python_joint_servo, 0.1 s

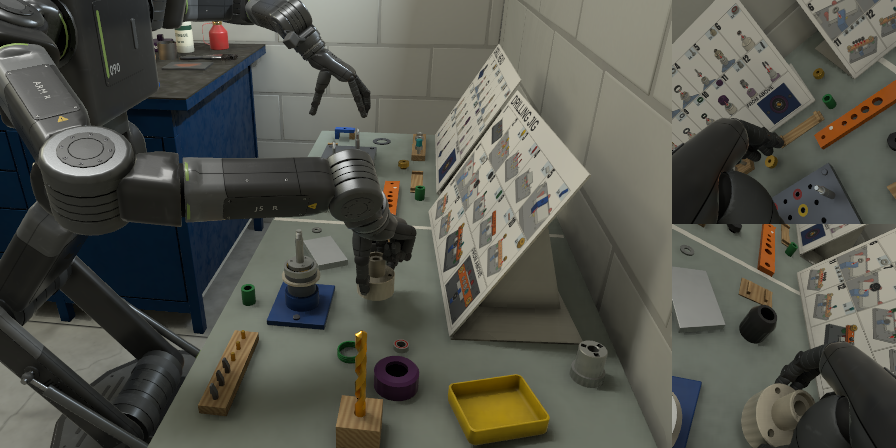R joints 61 43 -66 70 98 -59 -53, 551 -233 857, 0 0 -100, 39 92 0, 52, tips 15 12 125, 24 79 125, 6 79 125, -10 41 57, -22 40 52. L joints 73 70 -78 127 50 -70 62, 430 271 971, 0 0 -100, -100 0 0, 96, tips 15 12 123, 21 -106 124, 4 -106 125, -13 -107 122, -28 -104 102. Torso joints 326. Base. Camera 589 -980 1334, -12 88 -46, 99 13 -1
right.servo_j([1.067, 0.756, -1.157, 1.215, 1.714, -1.038, -0.931])
right.gripper.move(0.052)
right.move_thumb(0.015, 0.012, 0.125)
right.move_index(0.024, 0.079, 0.125)
right.move_middle(0.006, 0.079, 0.125)
right.move_ring(-0.010, 0.041, 0.057)
right.move_little(-0.022, 0.040, 0.052)
left.servo_j([1.275, 1.230, -1.357, 2.218, 0.879, -1.224, 1.079])
left.gripper.move(0.096)
left.move_thumb(0.015, 0.012, 0.123)
left.move_index(0.021, -0.106, 0.124)
left.move_middle(0.004, -0.106, 0.125)
left.move_ring(-0.013, -0.107, 0.122)
left.move_little(-0.028, -0.104, 0.102)
torso.move(0.326)
base.move(0.000, 0.000, 0.000)

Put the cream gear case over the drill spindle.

right.servo_j([1.132, 0.887, -1.163, 1.477, 1.571, -0.999, -0.492])
right.gripper.move(0.037)
right.move_thumb(0.016, 0.033, 0.121)
right.move_index(0.023, 0.069, 0.124)
right.move_middle(0.006, 0.068, 0.123)
right.move_ring(-0.010, 0.042, 0.056)
right.move_little(-0.021, 0.040, 0.052)
left.servo_j([1.275, 1.231, -1.357, 2.220, 0.878, -1.224, 1.080])
